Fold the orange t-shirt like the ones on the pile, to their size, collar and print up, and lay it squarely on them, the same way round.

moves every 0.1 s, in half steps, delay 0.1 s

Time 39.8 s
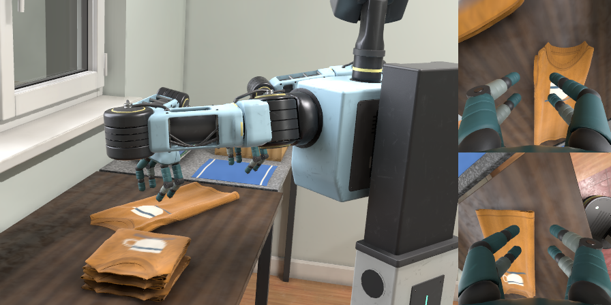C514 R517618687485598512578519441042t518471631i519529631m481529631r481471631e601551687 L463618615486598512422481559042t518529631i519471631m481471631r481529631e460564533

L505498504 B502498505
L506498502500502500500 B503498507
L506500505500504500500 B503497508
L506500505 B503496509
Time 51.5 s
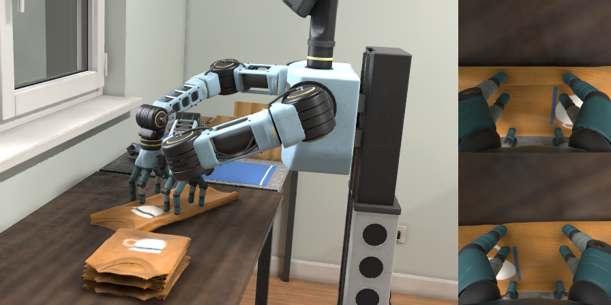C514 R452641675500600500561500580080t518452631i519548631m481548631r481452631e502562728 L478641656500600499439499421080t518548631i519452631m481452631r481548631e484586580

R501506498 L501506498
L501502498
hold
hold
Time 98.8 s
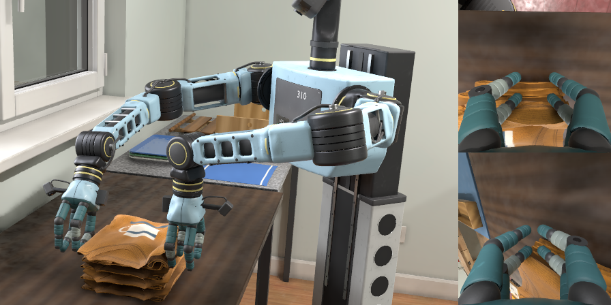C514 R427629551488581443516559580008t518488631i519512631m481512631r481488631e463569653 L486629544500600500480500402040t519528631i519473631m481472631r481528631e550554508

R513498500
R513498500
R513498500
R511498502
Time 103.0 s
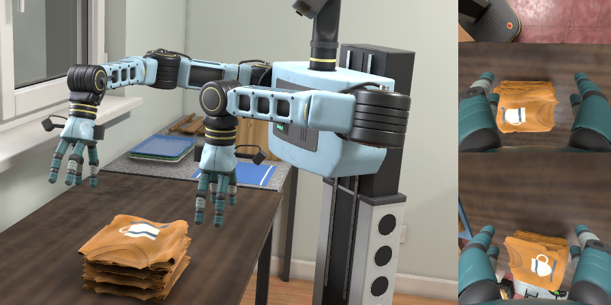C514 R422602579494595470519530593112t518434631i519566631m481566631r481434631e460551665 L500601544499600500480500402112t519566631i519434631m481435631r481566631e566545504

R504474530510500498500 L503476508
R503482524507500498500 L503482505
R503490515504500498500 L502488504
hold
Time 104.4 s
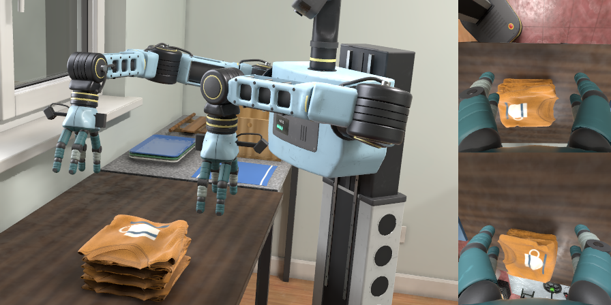C514 R423597584495597476519524595112t518434631i519566631m481566631r481434631e460548667 L501597544500600500480500402112t519566631i519434631m481435631r481566631e566543505

done
